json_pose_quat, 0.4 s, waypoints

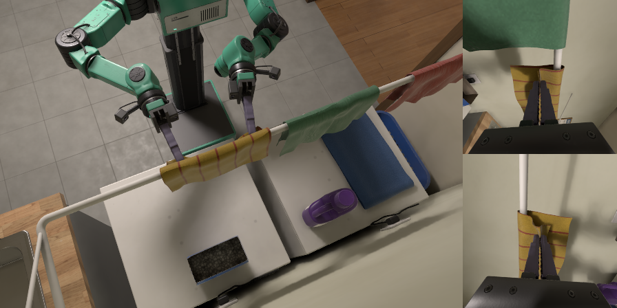R 686 -250 1508, 100 5 4, 4 0 -100, 3. L 687 -71 1508, 96 -29 3, -3 1 100, 3. Camera 948 -281 2245, -29 18 -94, 40 92 6
{"right": {"position": [0.686, -0.250, 1.508], "rotation": [0.522, -0.504, 0.478, -0.495], "gripper": 0.003}, "left": {"position": [0.687, -0.071, 1.508], "rotation": [0.576, 0.559, 0.414, 0.430], "gripper": 0.003}}

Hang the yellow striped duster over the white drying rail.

{"right": {"rotation": [0.521, -0.504, 0.477, -0.496], "gripper": 0.010}, "left": {"position": [0.687, -0.072, 1.509], "gripper": 0.000}}
